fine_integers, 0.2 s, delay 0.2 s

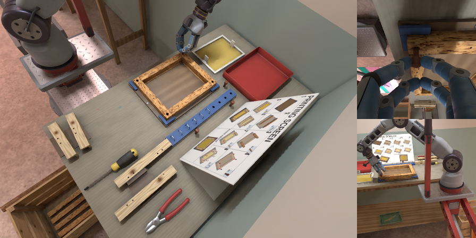R 587 469 904, 0 -49 -87, 100 0 0, 10, tips 18 -13 146, 18 13 146, -18 11 144, -18 0 143. Base. Camera 1036 -15 1505, -27 35 -90, 65 75 10
58745,46861,90398,19341,19375,-5095,988,1833,-1301,14646,1842,1287,14641,-1842,1131,14417,-1842,-46,14317,0,0,0

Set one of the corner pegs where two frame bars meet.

58758,46879,89947,19342,19379,-5093,0,1833,-216,14224,1842,-224,14030,-1842,429,14123,-1842,638,13942,-10,0,0
